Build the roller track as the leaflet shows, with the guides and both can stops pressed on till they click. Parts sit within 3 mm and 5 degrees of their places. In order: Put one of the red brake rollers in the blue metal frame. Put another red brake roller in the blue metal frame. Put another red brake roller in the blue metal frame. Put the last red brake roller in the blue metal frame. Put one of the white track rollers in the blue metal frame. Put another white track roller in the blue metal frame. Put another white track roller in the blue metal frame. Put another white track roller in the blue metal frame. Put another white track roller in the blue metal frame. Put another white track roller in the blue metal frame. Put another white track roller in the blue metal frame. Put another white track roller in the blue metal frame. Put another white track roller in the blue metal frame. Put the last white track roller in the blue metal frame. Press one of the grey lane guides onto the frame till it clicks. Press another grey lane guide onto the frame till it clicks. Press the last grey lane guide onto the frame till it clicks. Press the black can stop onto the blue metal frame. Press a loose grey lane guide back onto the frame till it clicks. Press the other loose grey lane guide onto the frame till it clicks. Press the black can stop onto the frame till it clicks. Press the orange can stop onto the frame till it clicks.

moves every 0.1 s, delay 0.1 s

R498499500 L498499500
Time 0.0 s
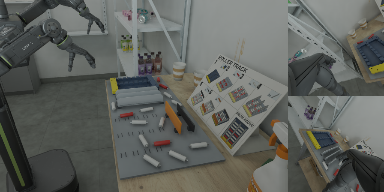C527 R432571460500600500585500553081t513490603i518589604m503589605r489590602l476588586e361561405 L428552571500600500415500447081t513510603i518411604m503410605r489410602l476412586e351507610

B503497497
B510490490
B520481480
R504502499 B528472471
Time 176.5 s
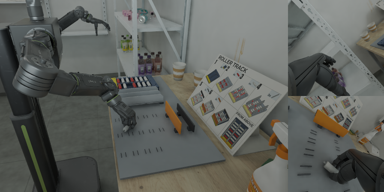C527 R484626428501600500592499460013t511525605i521550606m505551605r492534551l483534545e425549380 L428562629530595509408531474081t513510603i518411604m503410605r489410602l476412586e329565616

Rr500500498l500500498
hold
R499498500
R499489500r499501499l500501499
R501479503500499500500
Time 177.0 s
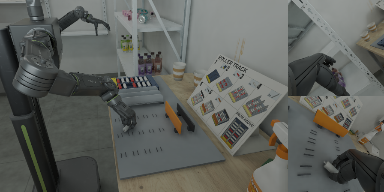C527 R484626428501600500592499460013t512525605i521550606m505551605r492534549l482534544e425549380 L428562629530595509408531474081t513510603i518411604m503410605r489410602l476412586e329565616

R507467515501497499500
R514459530501494498500
R521459549502491497500t503514496r500501499
R525463565503488496500
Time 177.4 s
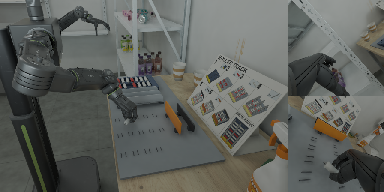C527 R486618432502600500593499462013t512525605i521550606m505550605r491535548l482535543e425548380 L428562629530595509408531474081t513510603i518411604m503410605r489410602l476412586e329565616

R525470577503486496500
R522476584504484495500
R515482588504483495500
R507487590505483495500
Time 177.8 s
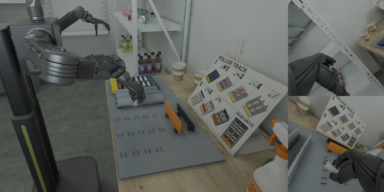C527 R494607454505600503597496476013t512525605i521550606m505550605r491535547l482535543e442545390 L428562629530595509408531474081t513510603i518411604m503410605r489410602l476412586e329565616

R499492591505483496500e549493557
R493495591506483496500e545489564
R485499590506483496500e540489567 Le502500501
R478503587506484496500e534488572
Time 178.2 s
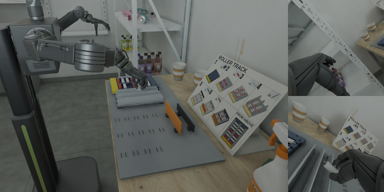C527 R496604484509599509599492494013t512525605i521550606m505550605r491535547l482535543e459542408 L428562629530595509408531474081t513510603i518411604m503410605r489410602l476412586e329565616

R470508584505485496500e528496572 Le502501501
R466512580505486497500e522495575
R464520570505489498500e515504572
R467525558504492498500e510513562
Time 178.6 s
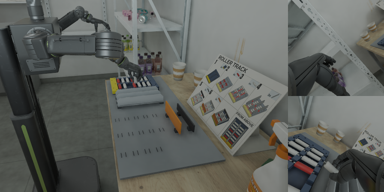C527 R489606512511598516599488510013t512525605i520550606m505550605r491535547l482535543e470540431 L428562629530595509408531474081t513510603i518411604m503410605r489410602l476412586e329565616

R476528537503495499500e505518544
R486526519
R494519506
hold
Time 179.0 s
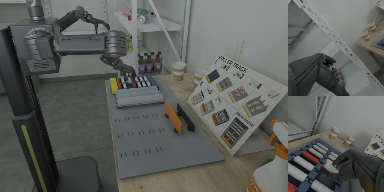C527 R481614528511597520598486517013t512525605i520550606m505550605r491535547l482535543e472544448 L428562629530595508408531474081t513510603i518411604m503410605r489410602l476412586e329565616

hold
hold
hold
hold
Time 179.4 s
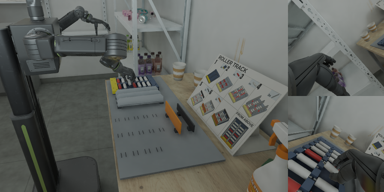C527 R480617528511597520597486517013t512525605i520550606m505550605r491535547l482535543e472546449 L428562629530595509408531474081t513510603i518411604m503410605r489410602l476412586e329565616

hold
hold
hold
R500499498
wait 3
R499503498499499500500
R500507498498498499500
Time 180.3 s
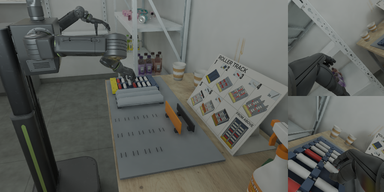C527 R480617528511597520597486517013t512525605i520550606m505550605r491535547l482535543e472546449 L428562629530595509408531474081t513510603i518411604m503410605r489410602l476412586e329565616

R500510498
R500510498
R500508497498499500500
R500505495496500499500
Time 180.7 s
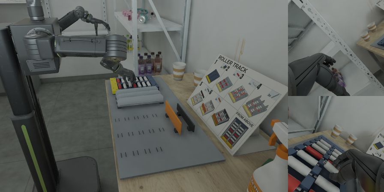C527 R481620528511598519597485519013t512525605i520550606m505550605r491535547l482535543e472547449 L428562629530595508408531474081t513510603i518411604m503410605r489410602l476412586e329565616

R499504496492500498500
R499504499488500497500e500489524
R499503501488500497500e499484528 Le499498500
R499501501490500498500
